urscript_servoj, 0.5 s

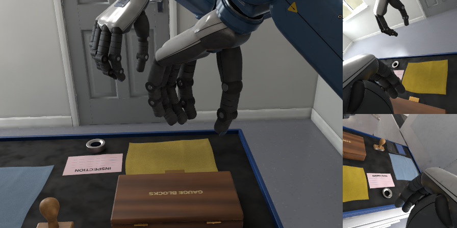R joints 61 26 -47 95 61 -82 3, 794 -44 159, 0 -1 -100, 66 75 -1, 54, tips 21 28 177, 30 103 178, 6 103 178, -18 104 173, -39 111 155. L joints 36 48 -15 120 73 -93 -5, 639 288 179, 0 1 -100, -67 74 1, 53, tips 21 -28 177, 30 -103 178, 6 -103 178, -18 -104 173, -39 -112 155. Torso joints 467. Camera 702 853 453, -1 -90 -43, -100 3 -2
servoj([1.0658, 0.4595, -0.8238, 1.6633, 1.0682, -1.4238, 0.0463]) # right
rq_move(154) # right
set_thumb([0.021, 0.028, 0.177]) # right
set_index([0.030, 0.103, 0.178]) # right
set_middle([0.006, 0.103, 0.178]) # right
set_ring([-0.018, 0.104, 0.173]) # right
set_little([-0.039, 0.111, 0.155]) # right
servoj([0.6276, 0.8328, -0.2565, 2.0915, 1.2752, -1.6159, -0.0850]) # left
rq_move(155) # left
set_thumb([0.021, -0.028, 0.177]) # left
set_index([0.030, -0.103, 0.178]) # left
set_middle([0.006, -0.103, 0.178]) # left
set_ring([-0.018, -0.104, 0.173]) # left
set_little([-0.039, -0.112, 0.155]) # left
set_torso([0.467])

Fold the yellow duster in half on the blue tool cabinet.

servoj([1.0884, 0.3438, -0.8579, 1.5093, 1.2374, -1.4015, -0.3236]) # right
rq_move(187) # right
set_thumb([0.021, 0.038, 0.176]) # right
set_index([0.030, 0.094, 0.177]) # right
set_middle([0.006, 0.096, 0.177]) # right
set_ring([-0.018, 0.095, 0.173]) # right
set_little([-0.039, 0.098, 0.155]) # right
servoj([0.6668, 0.7030, -0.4018, 2.0536, 1.3260, -1.6200, -0.3130]) # left
rq_move(188) # left
set_thumb([0.022, -0.038, 0.176]) # left
set_index([0.030, -0.094, 0.177]) # left
set_middle([0.006, -0.095, 0.178]) # left
set_ring([-0.018, -0.096, 0.173]) # left
set_little([-0.039, -0.099, 0.155]) # left
set_torso([0.466])
